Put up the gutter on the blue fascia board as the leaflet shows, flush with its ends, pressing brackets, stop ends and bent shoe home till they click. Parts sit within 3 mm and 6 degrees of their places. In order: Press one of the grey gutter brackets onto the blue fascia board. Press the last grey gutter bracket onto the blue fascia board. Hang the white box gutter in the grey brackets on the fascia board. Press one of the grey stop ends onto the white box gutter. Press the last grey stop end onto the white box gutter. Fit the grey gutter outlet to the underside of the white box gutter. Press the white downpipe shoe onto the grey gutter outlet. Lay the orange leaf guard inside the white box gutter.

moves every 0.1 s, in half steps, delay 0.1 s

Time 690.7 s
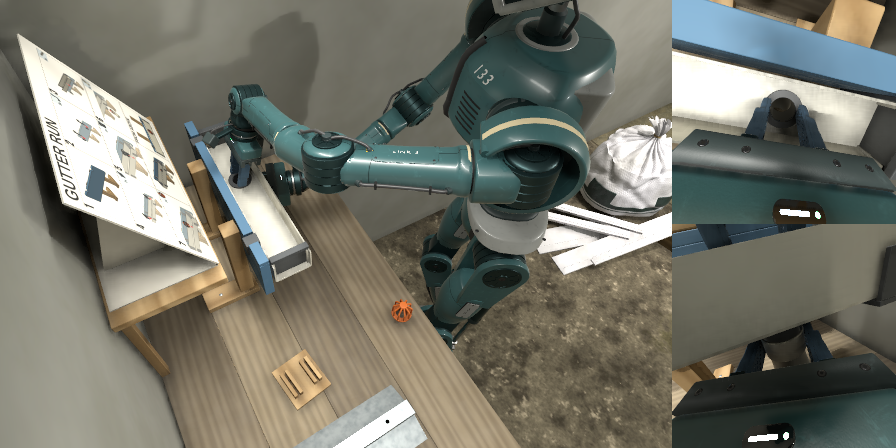C553 R438719440402500480480500598049e551696493 L443708440476596487451499587036e498639387

R499500498500500500500
R499502498
hold
hold
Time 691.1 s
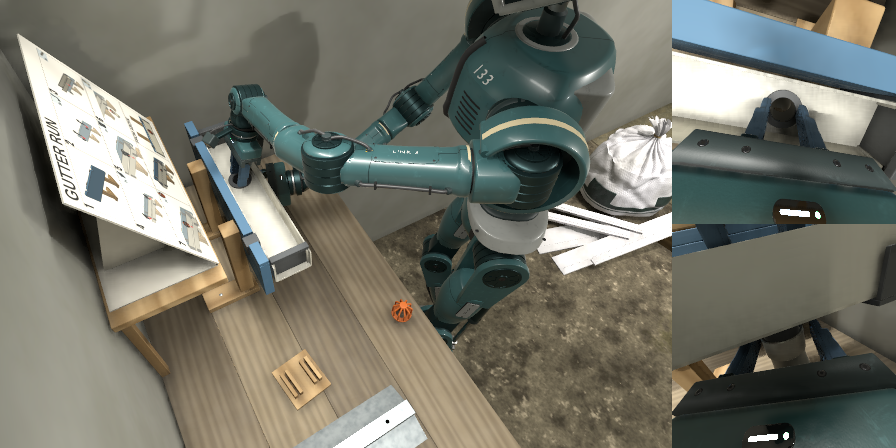C553 R439719440402501480481500598068e551697493 L443708440476596487451499587036e498639387

hold
R511502501 L499488496
R527502502 L501460494
R547500508 L502426499
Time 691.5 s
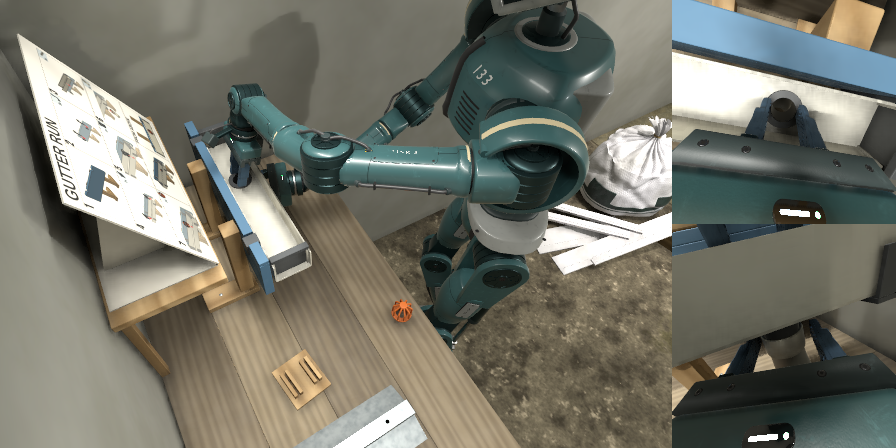C553 R440719440402501480480500598068e552697493 L443706440477596487451500587036e498638387

R563498511 L508412501500502500534
R571500515 L531426494496510498500
R571500515 L556448484491520495500
R568500515 L583478470487532490500
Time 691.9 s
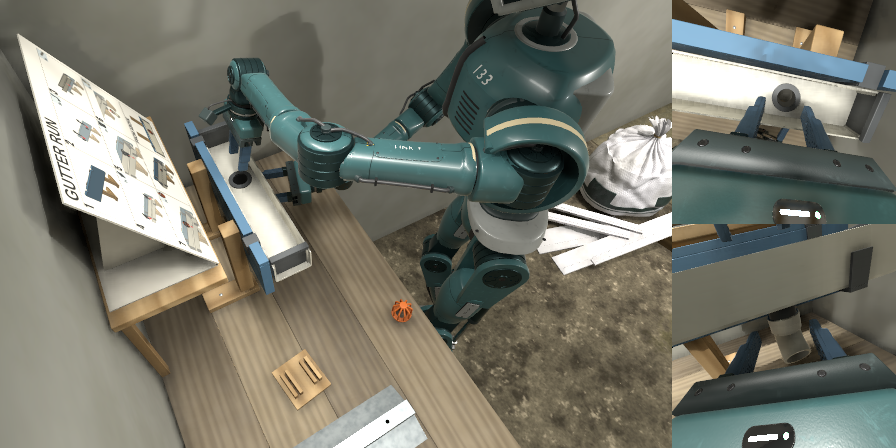C553 R453719443402501480480501598068e562702499 L447691439477596486455502589055e497630383

R556498512 L600504462484542487500
R533500507 L604522453483546485500
L597532448484546482500e505496442
L592540445487546480500
